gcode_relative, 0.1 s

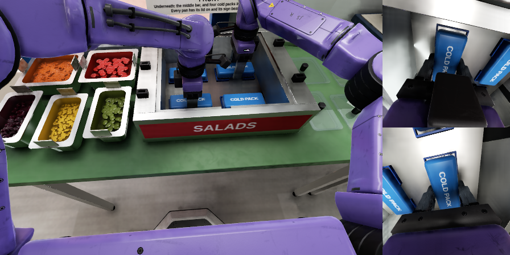R 619 -199 813, 0 0 -100, 100 0 0, 55. L 478 -31 812, 0 0 -100, 100 0 0, 55. Base. Head -4 58. Camera 119 -5 1238, 53 -4 -85, -7 -100 0

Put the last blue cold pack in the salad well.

T1 G91 G1 X-0.3 Y0.0 Z-1.9 A0.0 B0.0 C0.0 S40.5
T2 G91 G1 X0.0 Y0.1 Z-2.5 A0.0 B0.0 C0.0 S40.5
